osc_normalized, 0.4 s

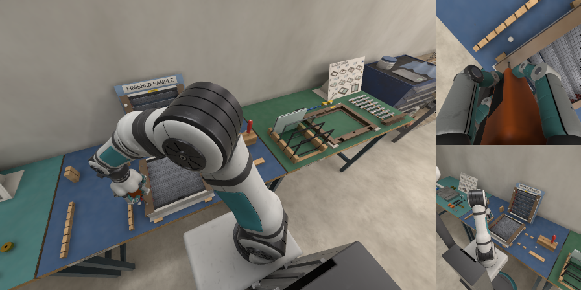R 407 358 198, 4 3 -100, 0 -100 -3, 39, tips 0 -27 146, 29 -16 147, 19 21 144, -8 27 143, -19 3 142. Base. Camera 12 158 845, 59 -26 -76, -40 -92 0

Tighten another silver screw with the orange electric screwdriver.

[-0.005, 0.000, -0.034, 0.000, 0.000, 0.000, 0.69, -0.006, 0.004, -0.005, 0.000, 0.000, 0.000, 0.006, -0.003, 0.000, 0.005, 0.009, 0.002, -0.003, -0.008, -0.002, 0.000, 0.000, 0.000]
